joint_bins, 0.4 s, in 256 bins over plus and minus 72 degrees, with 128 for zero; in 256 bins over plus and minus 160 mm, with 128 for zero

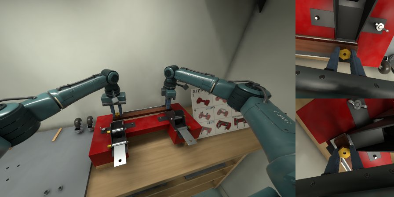R joints 92 40 -86 72 90 -95 135, 566 -274 165, 0 0 -100, -97 23 0, 24. L joints 91 7 -84 58 87 -95 -134, 563 24 167, 1 0 -100, 9 100 0, 24. Torso joints 425. Base. Head -15 31. Camera 116 -24 516, 83 -23 -52, -27 -96 0

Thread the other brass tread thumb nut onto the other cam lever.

128 128 128 128 128 128 171 0 129 128 126 127 130 128 82 1 127 128 128 128 128 128
